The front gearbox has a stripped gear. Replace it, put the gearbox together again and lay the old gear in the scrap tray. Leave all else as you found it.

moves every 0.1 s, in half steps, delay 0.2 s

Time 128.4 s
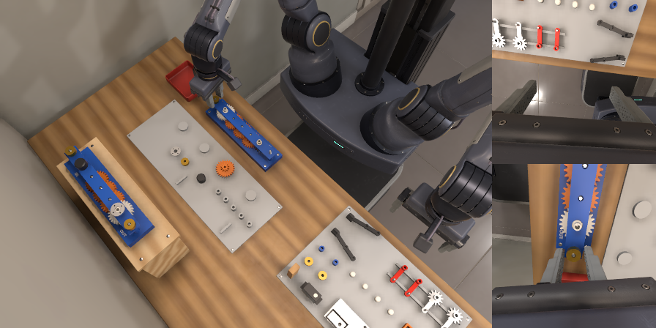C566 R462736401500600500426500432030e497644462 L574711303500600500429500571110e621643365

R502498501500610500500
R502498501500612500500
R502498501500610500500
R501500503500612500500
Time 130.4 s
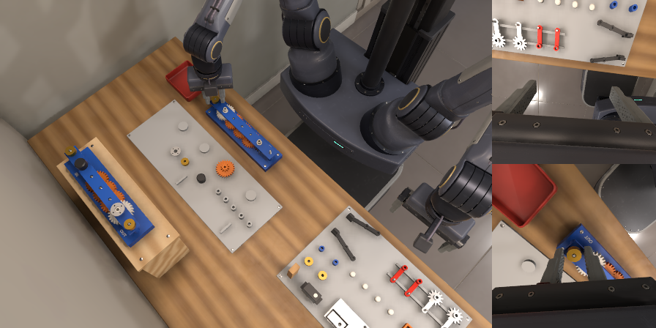C566 R461736401500600501600500497030e499643460 L574711303500600500429500571110e621643365

hold
R501500503500500500487
hold
hold
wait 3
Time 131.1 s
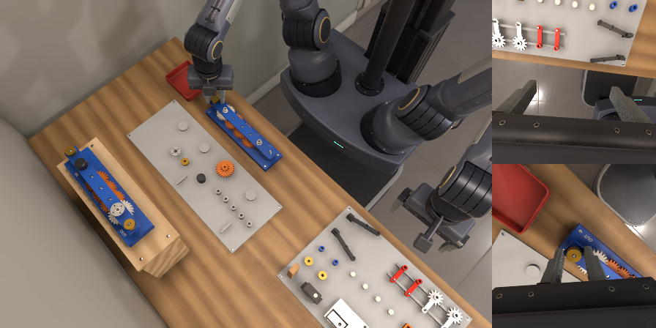C566 R462737401500600500600500495024e499643460 L574711303500600500429500571110e621643365

R500498500500492500500
R500498500500454500500
R502498501500414500500
R501498503498392499500
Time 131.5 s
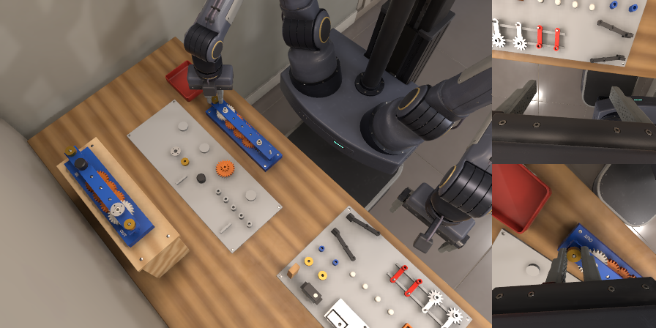C566 R462737401500600501600500500020e499643460 L574711303500600500429500571110e621643365

R501498503498388499500
R499498502500390500500
R499498502500388500500
R500498500499388502500
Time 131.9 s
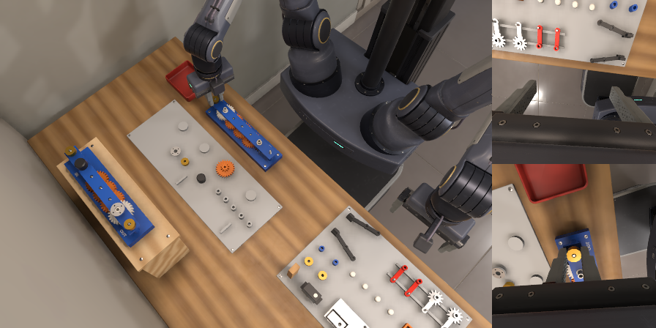C566 R462736401500600500573500569020e499643461 L574711303500600500429500571110e621643365

R500498500499386502500
R500498500500386500500
R500498500500390500500
R500498500499390502500
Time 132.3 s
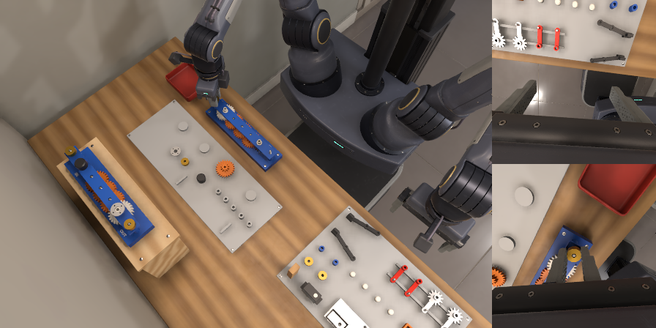C566 R462736401500600500501500600020e498644461 L574711303500600500429500571110e621643365

R500498500499388502500
R500498500500388500500
R500498500500388500500
R500498500500388500500
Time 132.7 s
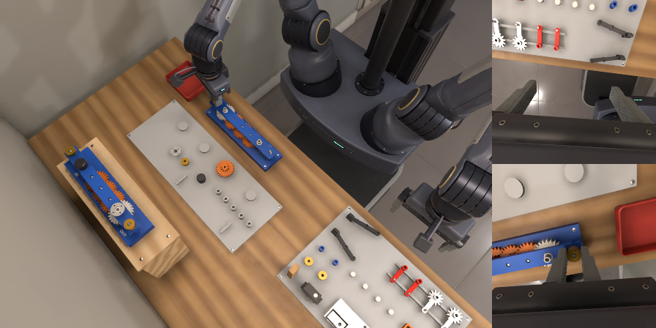C566 R462736401500600500429500570020e498644462 L574711303500600500429500571110e621643365

R500498500497388501500
R500498500497388501500
R500498500499388502500
R500498500500386500500
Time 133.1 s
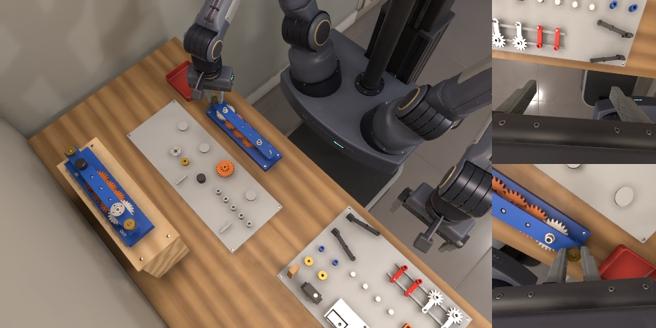C566 R461736401500600499401500487020e497644462 L574711303500600500429500571110e621643365

R500498500500386500500
R500498500499388502500
R500498500499388502500
R502498501499386502500
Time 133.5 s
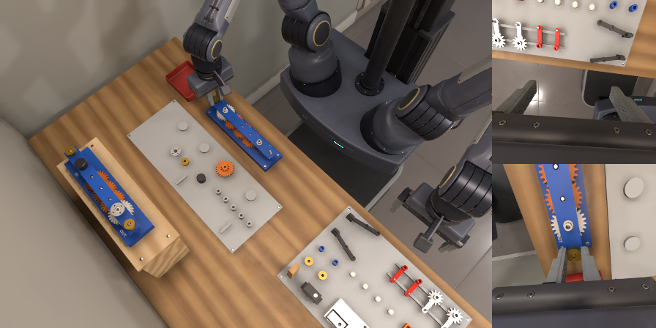C566 R461736401501600500433501426020e497644463 L574711303500600500429500571110e621643365

R502498501500390500500
R502496501500388500500
R502496501500394500500
R502496501498430499500
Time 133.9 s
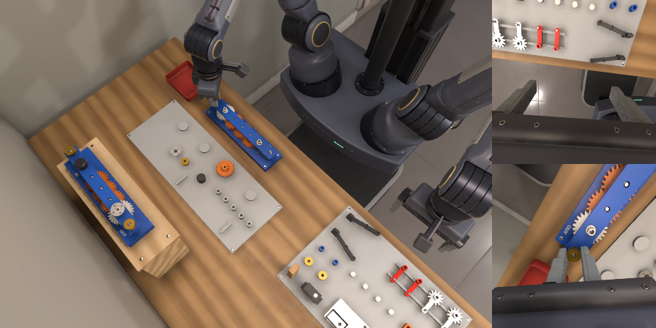C566 R461736401501600500516500401020e496645463 L574711303500600500429500571110e621643365

hold
hold
R502498501499500502500
hold
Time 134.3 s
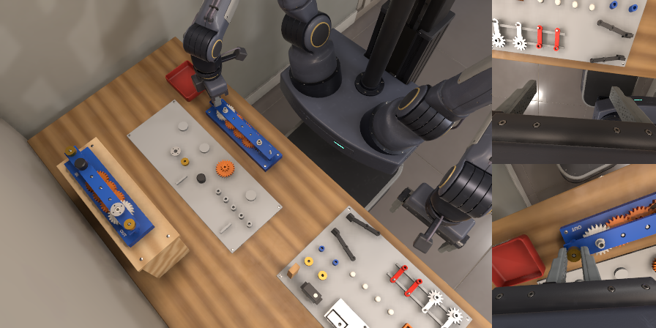C566 R462736401501600500546500411020e496645463 L574711303500600500429500571110e621643365

hold
R502498501500500500510
hold
hold
hold
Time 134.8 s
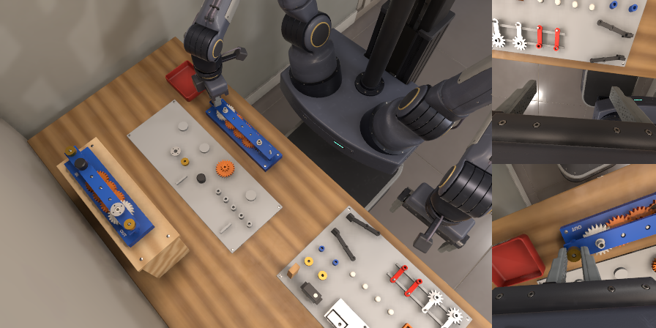C566 R462736401500600500546500411020e496645463 L574711303500600500429500571110e621643365

hold
hold
R501498503500508500500
R501498503500546500500
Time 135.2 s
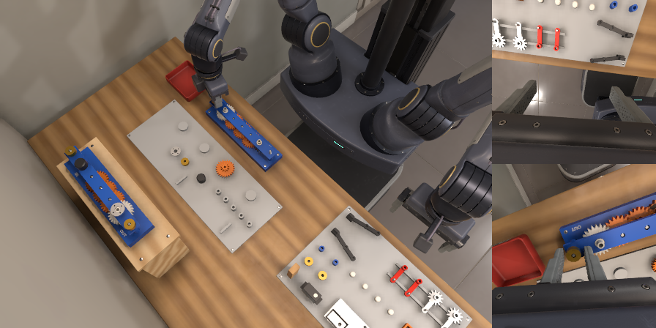C566 R462736401500600500546500411030e496645463 L574711303500600500429500571110e621643365

R499498502500586500500
R500500500500606500500
R502500501500610500500
R502498501500610500500
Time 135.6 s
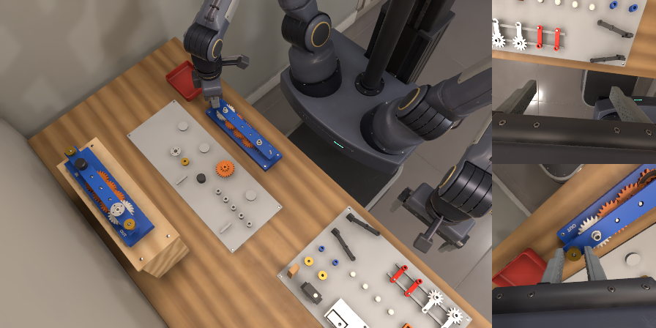C566 R461736401500600500496500400030e496644463 L574711303500600500429500571110e621643365

R501498503500612500500
R502500501500612500500
R502500501500610500500
R502498501500612500500
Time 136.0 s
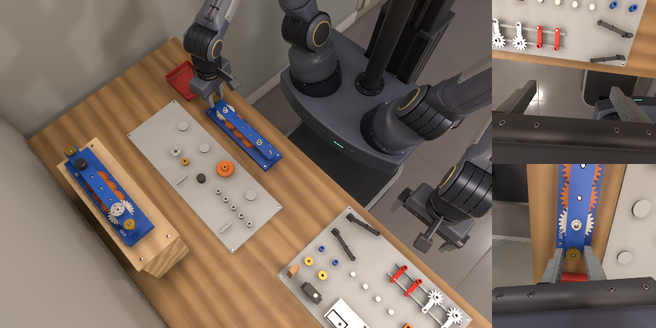C566 R461736401500600500419500441030e497644463 L574711303500600500429500571110e621643365

R501498503500612500500
R501498503500612500500
R502500501500614500500
R502500501500614500500
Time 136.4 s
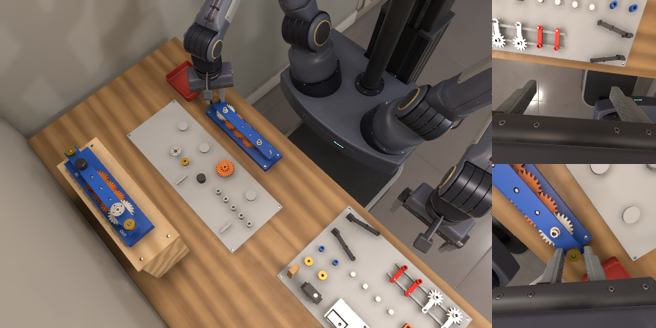C566 R461736401500600500400500507030e497644462 L574711303500600500429500571110e621643365

R502500501500614500500
R501498503500612500500
R502498501500612500500
R501498503500614500500
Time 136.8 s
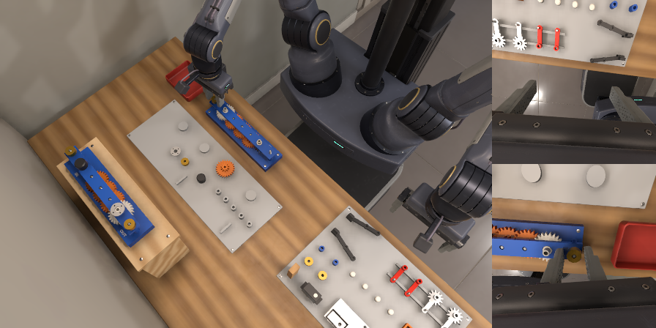C566 R461736401500600500436500577030e498644461 L574711303500600500429500571110e621643365

R502498501500614500500
R501500503500610500500
R502500501500612500500
R502500501500612500500
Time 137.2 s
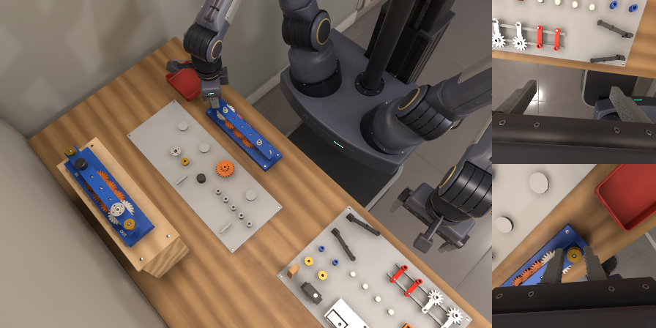C566 R461736401500600500521500598030e498643461 L574711303500600500429500571110e621643365

R502498501499612502500
R501498503499612502500
R501498503500614500500
R502500501500612500500
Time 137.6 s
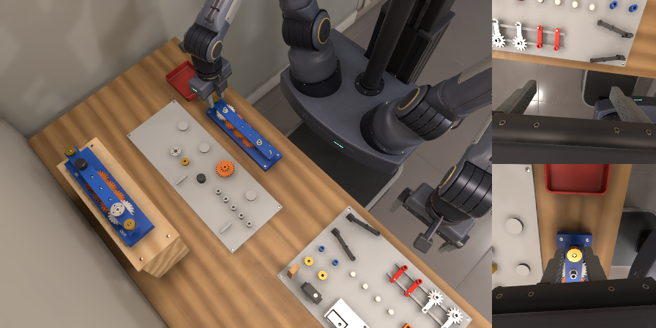C566 R461736401500600500580500561030e499643461 L574711303500600500429500571110e621643365

R502500501500604500500
R502500501500566500500
R500498500500526500500
hold
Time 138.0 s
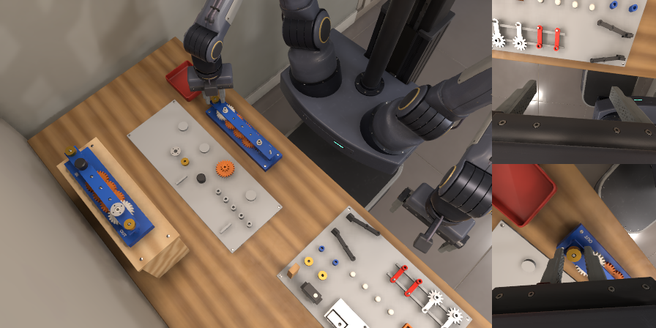C566 R462736401500600501600500495030e499643460 L574711303500600500429500571110e621643365

R501498503
R501500503499500502487
hold
R502498501
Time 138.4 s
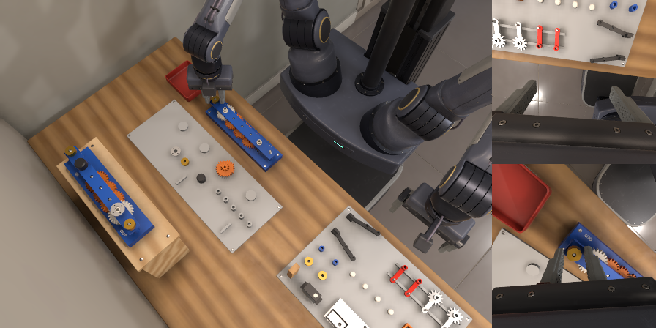C566 R461736401500600501600500495030e499643460 L574711303500600500429500571110e621643365

hold
hold
hold
R502498501500492500500
R501498503500454500500
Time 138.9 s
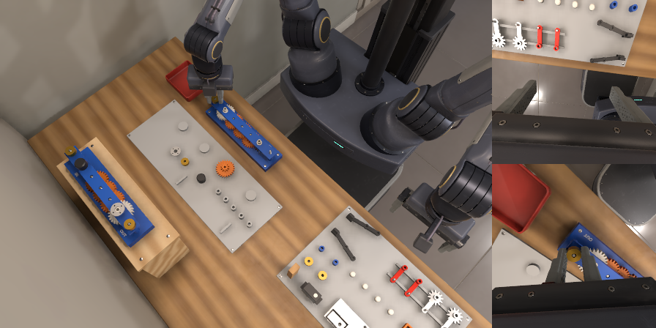C566 R462736401500600500600500495021e499643460 L574711303500600500429500571110e621643365

R501498503500414500500
R501498503500392500500
R501498503500388500500
R499498502500388500500
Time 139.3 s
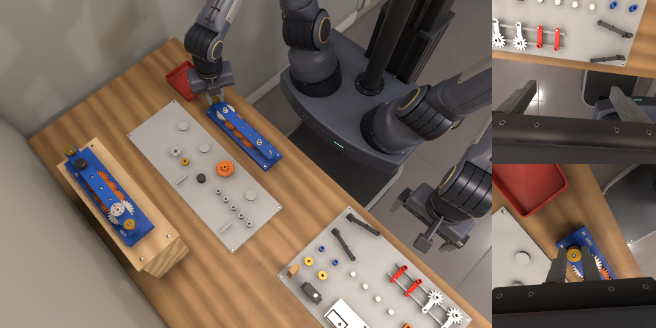C566 R462736401500600500590500543021e499643461 L574711303500600500429500571110e621643365

R499498502500388500500
R499498502500386500500
R500498500500388500500
R500498500500388500500
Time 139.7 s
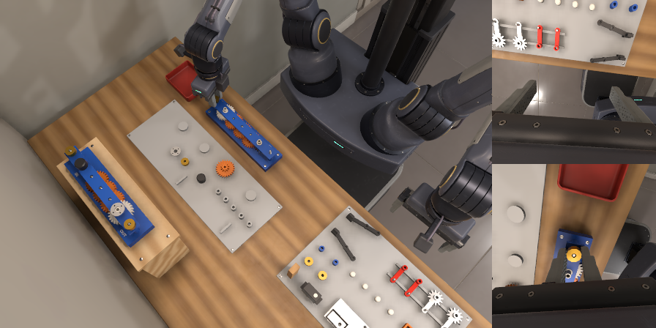C566 R462736401500600500531500595021e499643461 L574711303500600500429500571110e621643365

R500498500500388500500
R500498500500390500500
R500498500500388500500
R500498500499388502500
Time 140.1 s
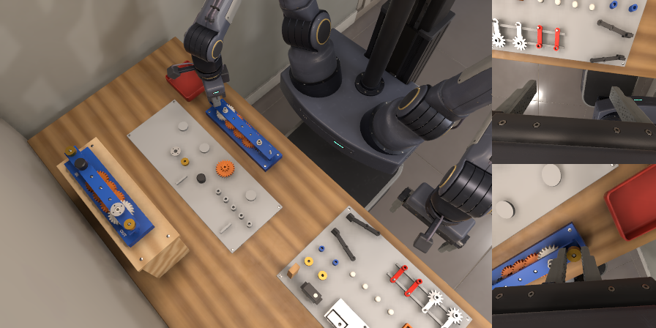C566 R462736401500600500453500588021e498644462 L574711303500600500429500571110e621643365

R500498500499386502500
R500496500500388500500
R500496500500388500500
R500498500500386500500
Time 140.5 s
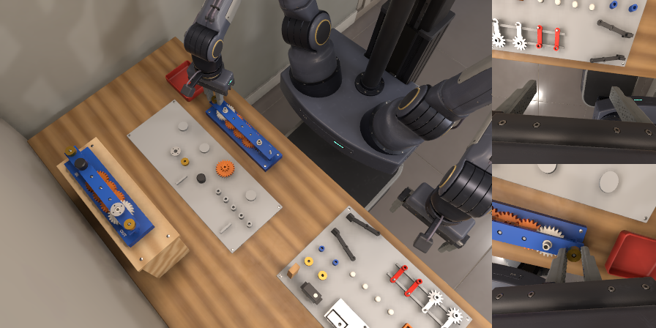C566 R462736401500600500404500527021e498644462 L574711303500600500429500571110e621643365

R500498500498388499500
R501498498498390499500
R501496498499388502500
R501496498499386502500
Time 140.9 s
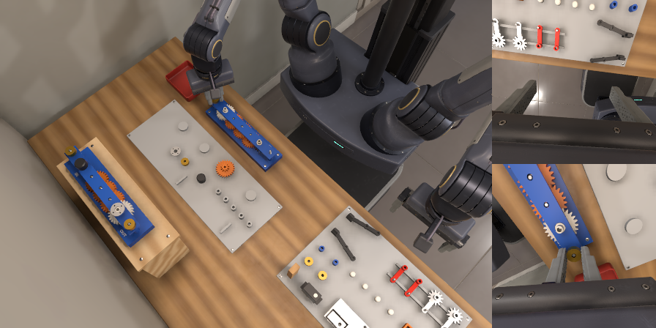C566 R461736401501600500414501450021e497644462 L574711303500600500429500571110e621643365

R500498500498388499500
R500496500498388499500
R502496501499390502500
R502496501499388502500
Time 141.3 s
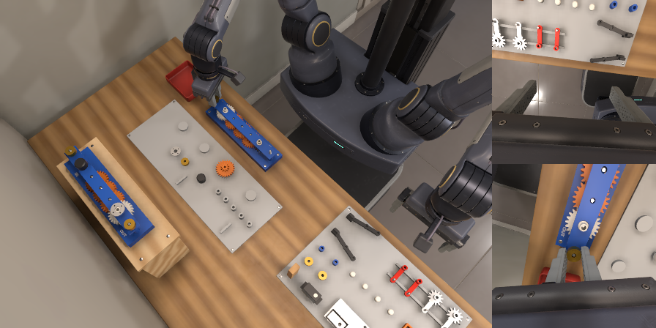C566 R461736401501600500477500403021e496644463 L574711303500600500429500571110e621643365

R502496501500394500500
R502496501500430500500
hold
hold
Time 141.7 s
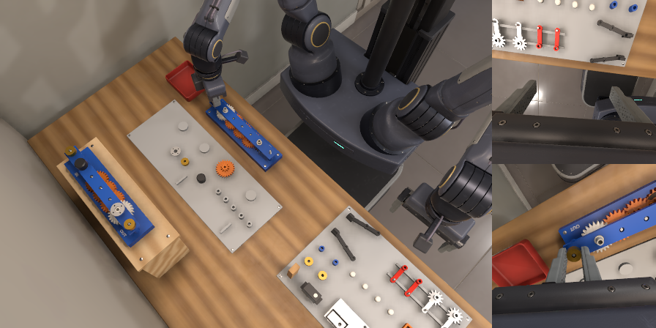C566 R461736401500600500545500411021e496645463 L574711303500600500429500571110e621643365

hold
R502498501500500500515
R502498501500500500509
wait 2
R502498501500524500500
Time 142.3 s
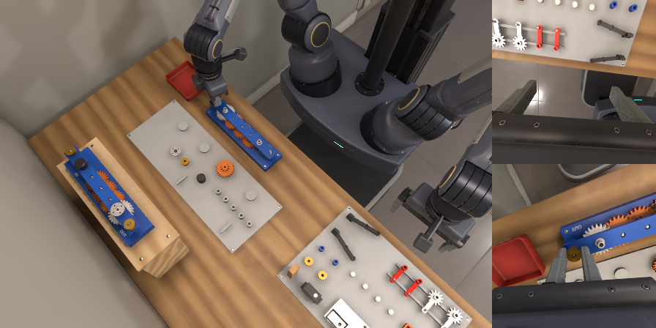C566 R461736401500600500546500411032e496645463 L574711303500600500429500571110e621643365

R501498503500566500500
R501498503500598500500
R501500503500612500500
R502500501500610500500
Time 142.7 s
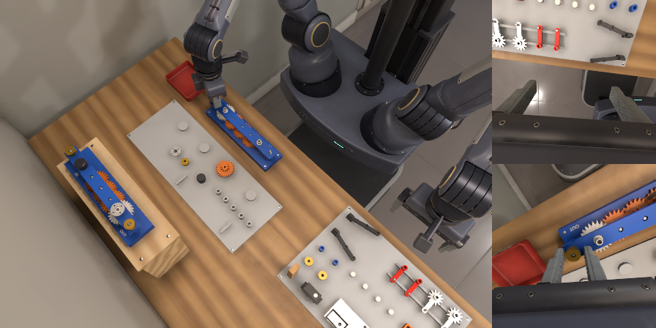C566 R461736401500600500516500401030e496644463 L574711303500600500429500571110e621643365

R502500501500614500500
R502498501500614500500
R502498501500614500500
R502498501500612500500
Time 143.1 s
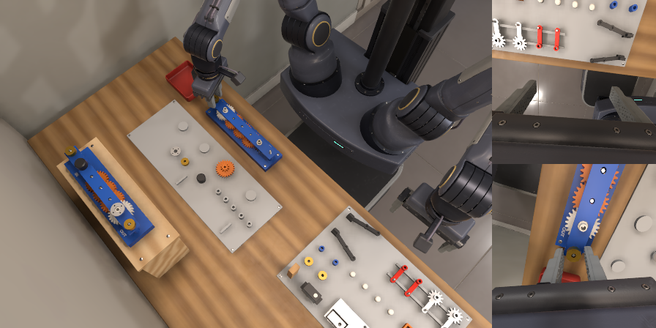C566 R461736401501600500441500419030e497644463 L574711303500600500429500571110e621643365

R501500503500610500500
R501500503500610500500
R501498503500612500500
R502498501500614500500
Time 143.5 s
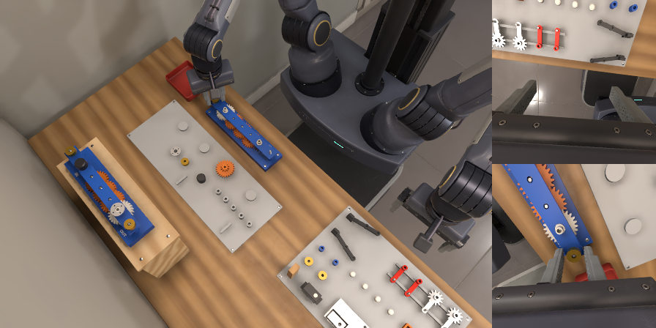C566 R461736401500600500401500487030e497644462 L574711303500600500429500571110e621643365

R502498501500612500500
R502500501500610500500
R501500503500610500500
R501500503500612500500
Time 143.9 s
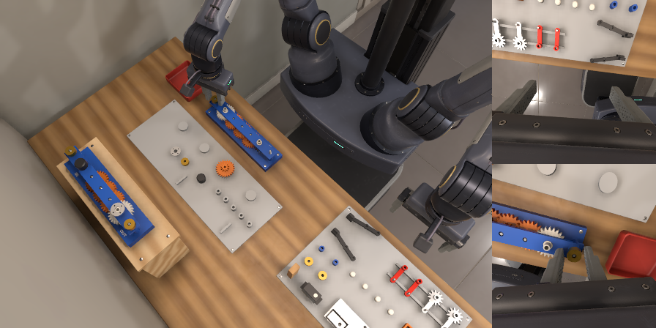C566 R461736401500600500428500570030e498644462 L574711303500600500429500571110e621643365

R502498501500612500500
R502498501500612500500
R502498501500612500500
R502500501500610500500
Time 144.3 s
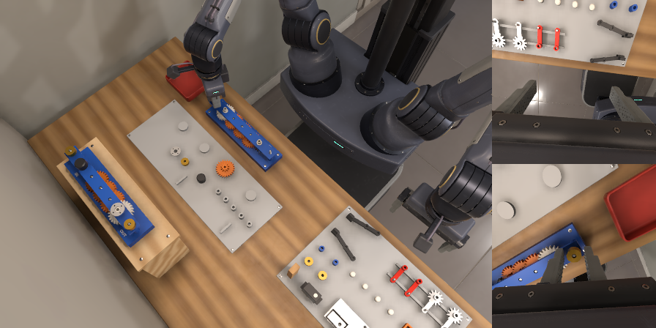C566 R461736401500600500492500600030e498643461 L574711303500600500429500571110e621643365

R502500501500612500500
R501498503500612500500
R501498503500612500500
R502498501499614502500
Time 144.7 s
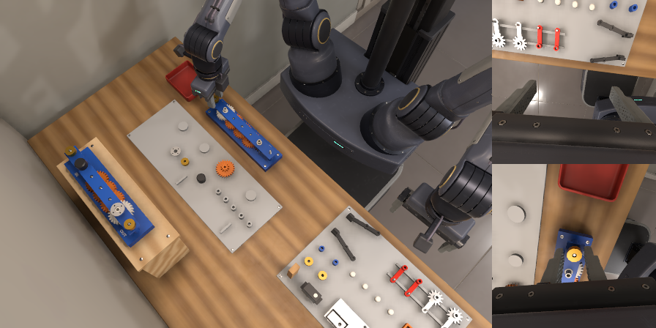C566 R462736401500600501565500576030e499643461 L574711303500600500429500571110e621643365

R502500501499614502500
R501498503500586500500
R499498502500546500500
hold
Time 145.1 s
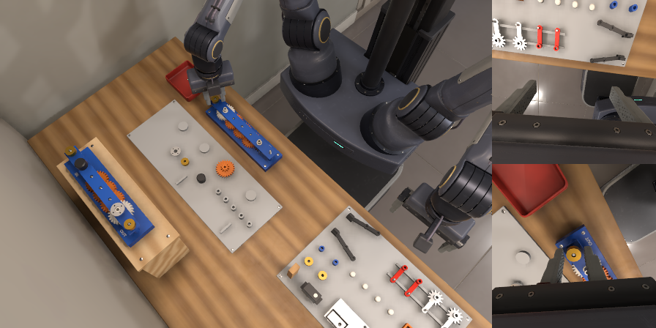C566 R462736401500600500600500506030e499643460 L574711303500600500429500571110e621643365

R502500501
hold
R502500501500500500487
hold
hold
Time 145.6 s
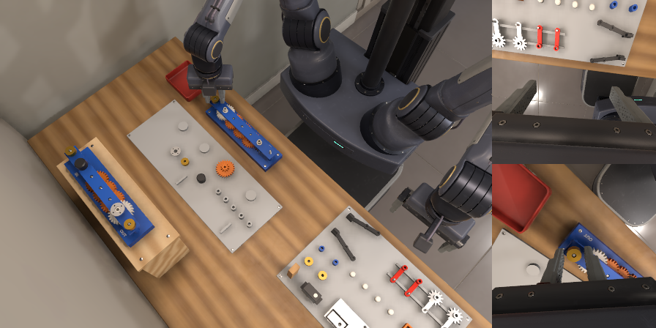C566 R462736401500600501600500495030e499643460 L574711303500600500429500571110e621643365

hold
hold
hold
R501498503498476499500
R501498503498432499500
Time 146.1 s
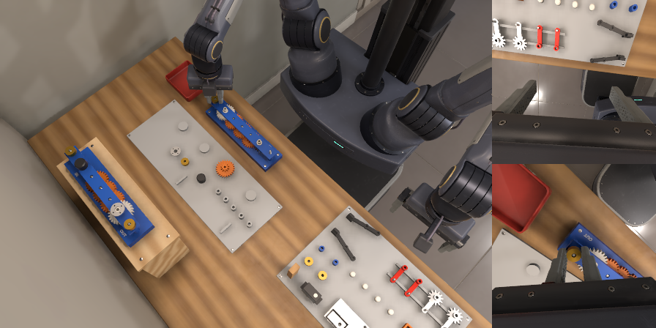C566 R462736401500600501600500495021e499643460 L574711303500600500429500571110e621643365

R501498503500400500500
R501498503500388500500
R499498502500386500500
R499498502499388502500
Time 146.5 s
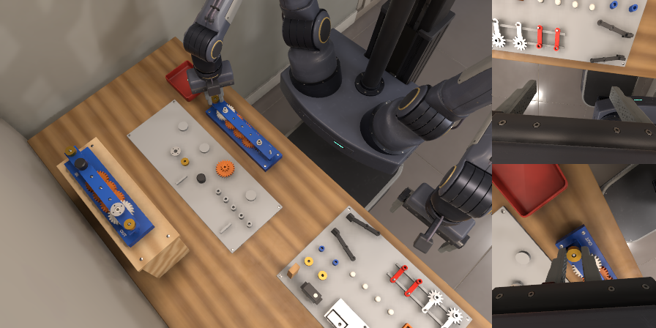C566 R462736401500600500585500552021e499643461 L574711303500600500429500571110e621643365

R499498502499390502500
R499498502500386500500
R499498502500386500500
R499498502499388502500
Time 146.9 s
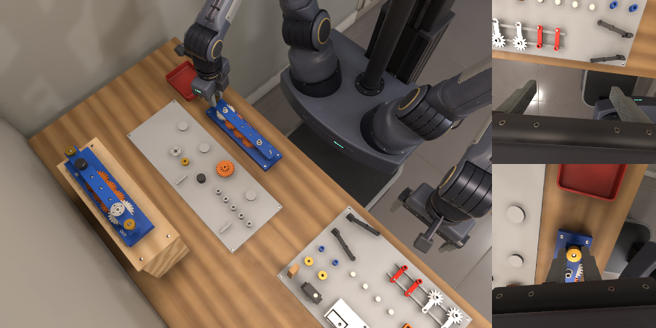C566 R462736401500600500531500595021e498643461 L574711303500600500429500571110e621643365

R499498502499390502500
R500496500499390502500
R500496500500388500500
R500498500500388500500
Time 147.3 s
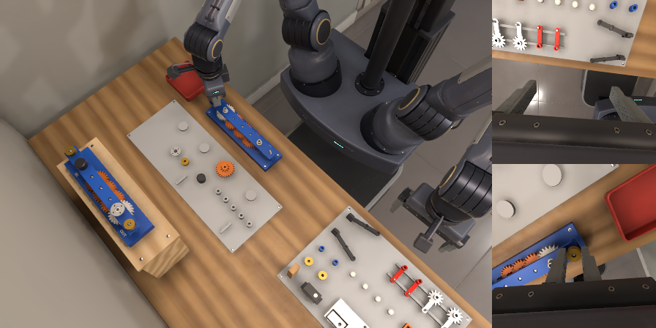C566 R462736401500600500453500588021e498644462 L574711303500600500429500571110e621643365

R500498500499386502500
R500496500497388501500
R500496500498388499500
R500496500500388500500
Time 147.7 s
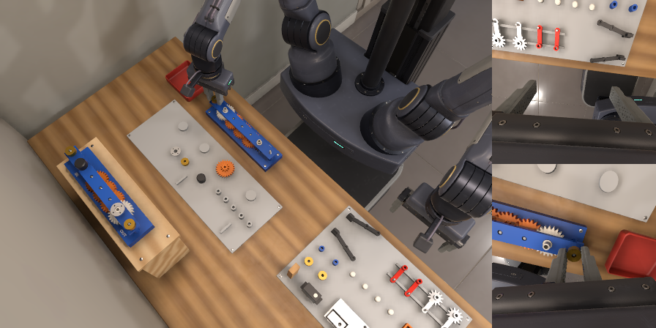C566 R462736401500600500404500526021e498644462 L574711303500600500429500571110e621643365

R500496500499388502500
R501496498499386502500
R501496498499388502500
R500496500500388500500
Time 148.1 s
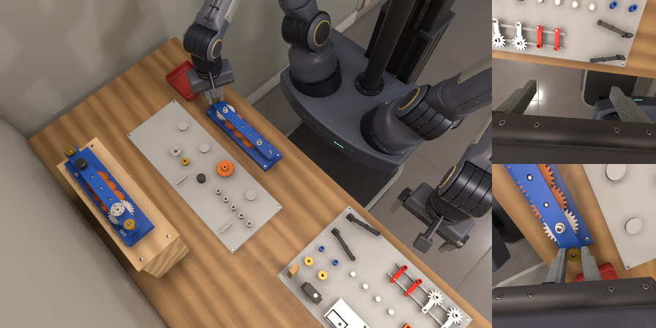C566 R461736401500600500414500449021e497644463 L574711303500600500429500571110e621643365

R500496500498386499500
R502496501498390499500
R502496501499388502500
R502496501499388502500
